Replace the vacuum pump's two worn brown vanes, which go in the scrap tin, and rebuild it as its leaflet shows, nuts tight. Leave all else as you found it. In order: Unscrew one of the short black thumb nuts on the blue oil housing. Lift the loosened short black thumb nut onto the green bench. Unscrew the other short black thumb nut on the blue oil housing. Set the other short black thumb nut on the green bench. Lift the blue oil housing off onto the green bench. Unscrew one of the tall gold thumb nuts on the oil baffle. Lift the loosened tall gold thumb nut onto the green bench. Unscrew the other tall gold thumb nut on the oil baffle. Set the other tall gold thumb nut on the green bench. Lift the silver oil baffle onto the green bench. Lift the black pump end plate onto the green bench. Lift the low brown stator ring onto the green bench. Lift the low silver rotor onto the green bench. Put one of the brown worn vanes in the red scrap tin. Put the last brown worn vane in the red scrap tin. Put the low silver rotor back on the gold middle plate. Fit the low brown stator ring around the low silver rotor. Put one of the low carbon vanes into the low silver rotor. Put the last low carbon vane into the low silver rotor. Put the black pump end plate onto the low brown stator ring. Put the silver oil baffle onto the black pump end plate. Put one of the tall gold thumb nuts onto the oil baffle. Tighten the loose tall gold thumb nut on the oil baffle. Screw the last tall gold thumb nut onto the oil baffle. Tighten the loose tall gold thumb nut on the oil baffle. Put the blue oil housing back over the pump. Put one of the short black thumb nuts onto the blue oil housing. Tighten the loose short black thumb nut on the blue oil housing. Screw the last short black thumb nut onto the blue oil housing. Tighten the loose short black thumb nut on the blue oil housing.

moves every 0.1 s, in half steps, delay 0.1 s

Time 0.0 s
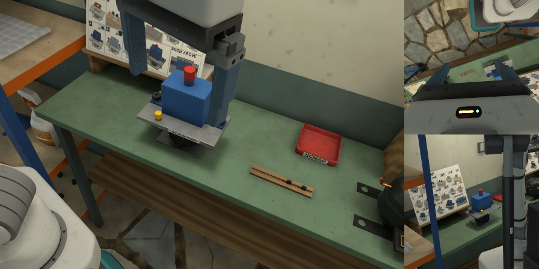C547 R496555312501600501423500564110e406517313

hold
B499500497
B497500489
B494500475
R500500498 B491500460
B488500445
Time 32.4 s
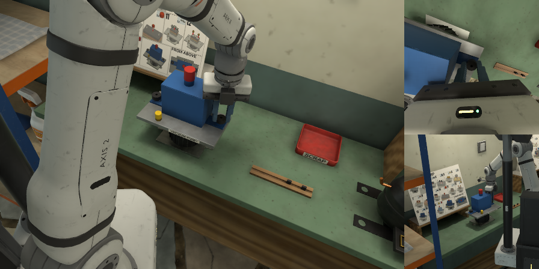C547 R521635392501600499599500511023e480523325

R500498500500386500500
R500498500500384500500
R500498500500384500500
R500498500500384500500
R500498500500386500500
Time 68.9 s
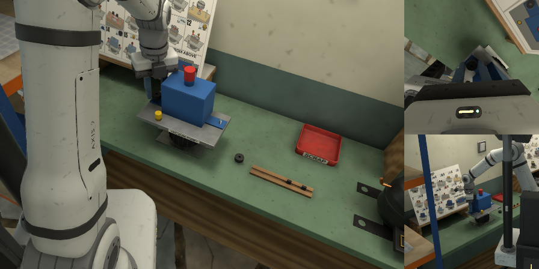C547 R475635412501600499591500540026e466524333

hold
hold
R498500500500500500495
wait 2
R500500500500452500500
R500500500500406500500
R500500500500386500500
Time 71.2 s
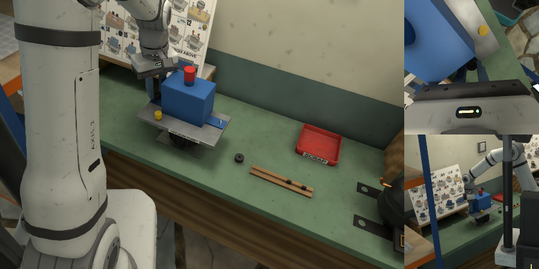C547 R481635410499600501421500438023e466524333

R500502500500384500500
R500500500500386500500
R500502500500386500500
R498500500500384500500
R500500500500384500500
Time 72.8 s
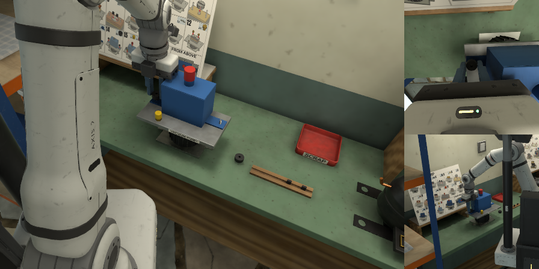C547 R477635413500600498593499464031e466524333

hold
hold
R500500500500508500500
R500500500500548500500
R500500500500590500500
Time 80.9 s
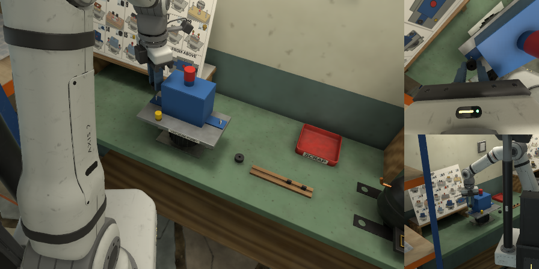C547 R479625413499600499554500416023e465523329

R484468502500520500500
R470492504500538500500
R455512503500554502500
R439540505500572502500
R431566503500586500500
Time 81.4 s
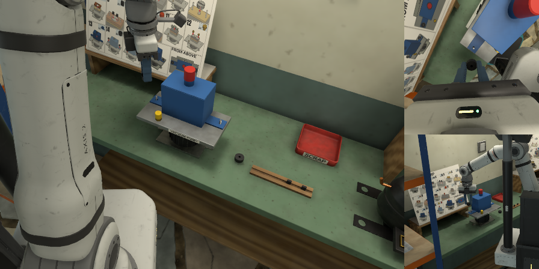C547 R472621413499600500524500403023e463522326

R432592501500588500500
R442608498500578502500
R461618500500552502500
R480616501500526502500
R494598500500510500500
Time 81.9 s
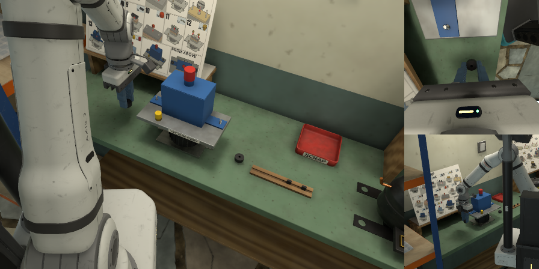C547 R458648412498600500462499407023e459526339

R499576496
R499546496
R500524498
R500508500
R500504500500500500515
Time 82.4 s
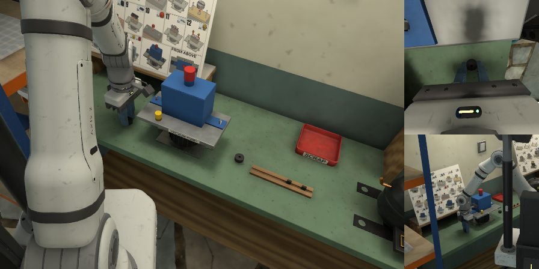C547 R458662412498600500460500408023e458532349

hold
hold
hold
hold
hold
R500482502
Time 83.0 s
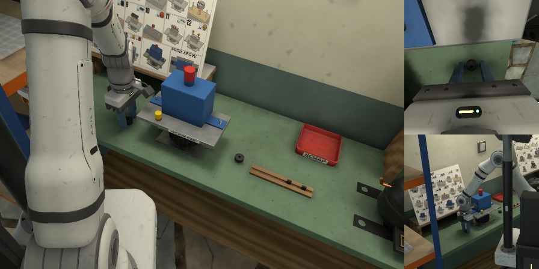C547 R458663412499600500460499409038e458533349

R501460504
R501434504
R504412501500500500507
R512390499
R521378495500500500518
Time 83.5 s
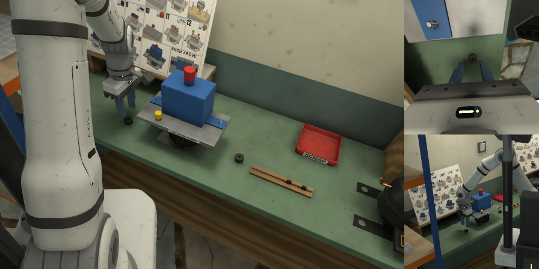C547 R458650412499600500460500408038e458528342

R533378492
R545382489500500500514
R563388482
R582394475500500500517
R593408470
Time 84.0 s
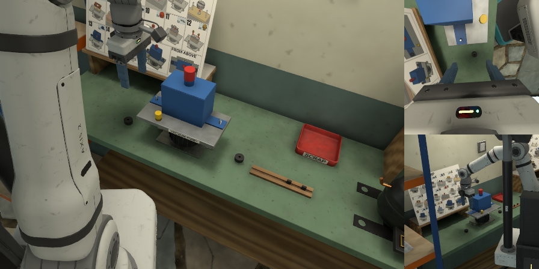C547 R468619410498600501460500408068e462521323

R597424469498500500517
R600440472
R597456475
R582476481
R561494489
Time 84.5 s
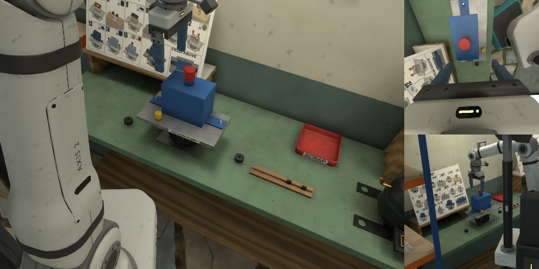C547 R494599402497600501460499408094e466518314

R536518497
R515540500
R502566501
R500582502
R502584501
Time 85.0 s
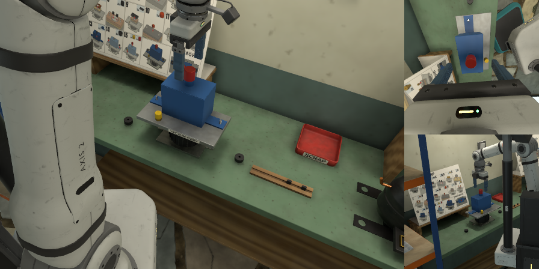C547 R502606401498600500460499408094e468519317

R502574500
R500552500
R500530500
R500514502
R500508502500500500470
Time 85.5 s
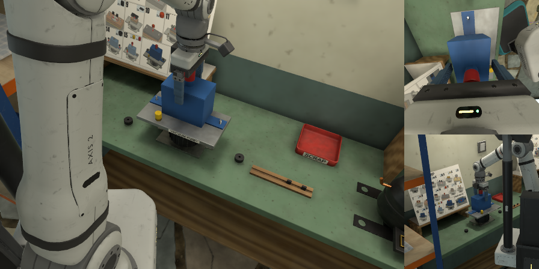C547 R503623401498600500460499408094e471521322

hold
hold
hold
hold
hold
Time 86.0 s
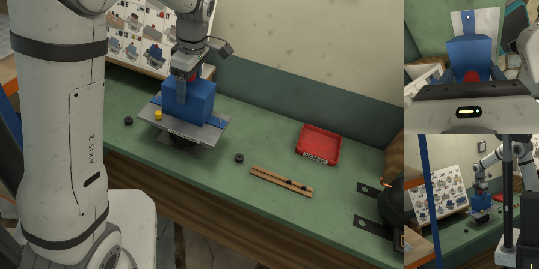C547 R503624401498600500460499408074e471521323

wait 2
R502480500
R502462500
R502444500
R500436500
R500434500
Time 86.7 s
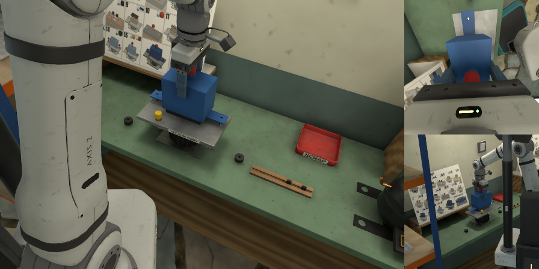C547 R503617401498600500460499408074e470520321

R498438499
R500438498
R500438500
R491440504
R475448508
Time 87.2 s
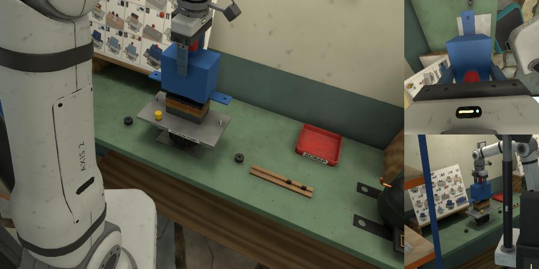C547 R503601401498600500460499408074e468519316

R450460515
R426472519
R400486528
R383498534
R373514537500500500500
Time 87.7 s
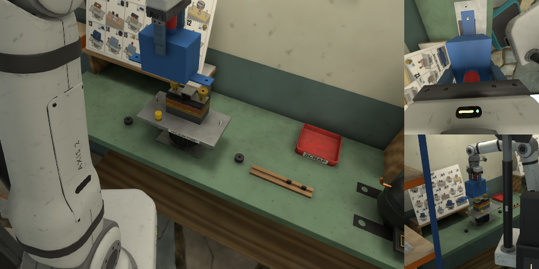C547 R487592405498600500460499408074e465519315

R373526537
R378536533
R384542532
R390550530
R392558532
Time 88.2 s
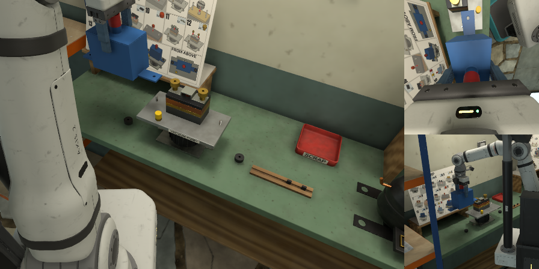C547 R455600415499600500460499408074e458520323

R397570533
R401578532
R410590527
R423600522
R444608514
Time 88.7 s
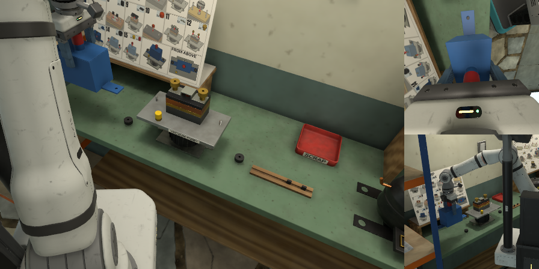C547 R428619423499600500460499408074e448527338

R466608511
R485594506
R496576501
R500548500
R500526498
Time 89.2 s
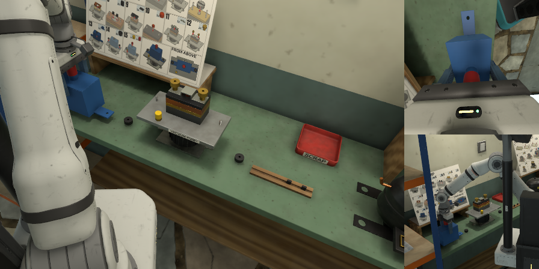C547 R419645425498600500460499408074e442535350

R500508498
R501504498500500500514
R501502498500500500512
hold
hold
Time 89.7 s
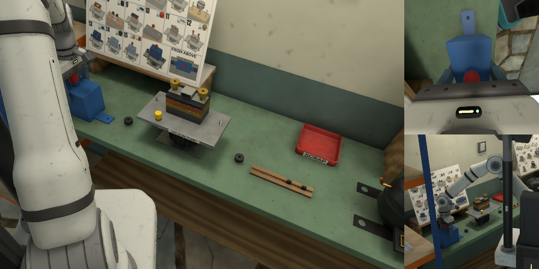C547 R419649425498600500460499409079e441536351

hold
hold
R500482500
R500462502
R500436502
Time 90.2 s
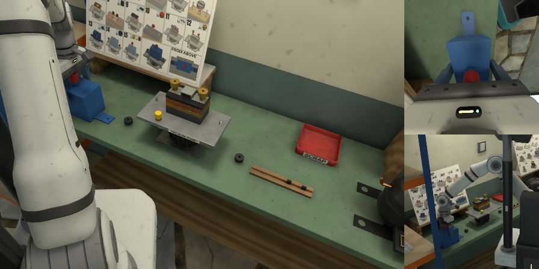C547 R419647425498600500460499408086e441536351

R502418500
R501400498500504500500
R506392499500510500493
R521398495500532498500
R541414490500556498486
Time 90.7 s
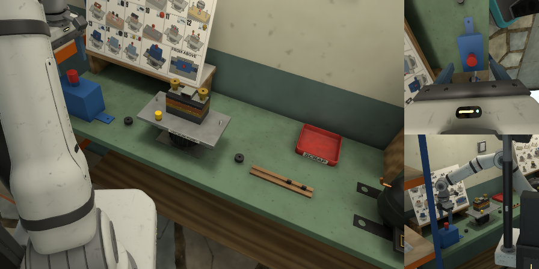C547 R420623425498600501454500411083e444530342

R558432485500578500500
R569446480500592500494
R571460480498600500500
R571468480498600500495
R569476480500600500500
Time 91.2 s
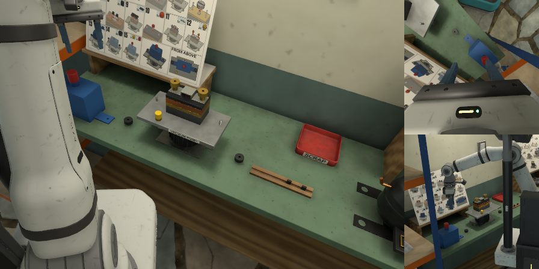C547 R436607418499600501405499469061e452524332

R571482480500602500495
R573486479500602500500
R575488479500602498495
R575492479500602498500
R574496481500602500494
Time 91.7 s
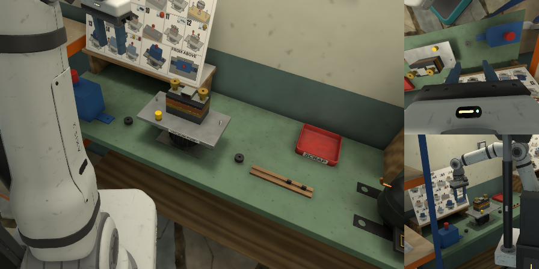C547 R454603411501600502419499558051e458521324

R574502481500602500500
R573504479500602500495
R573508479500600500500
R574510483500600500500
R576518483500600498500
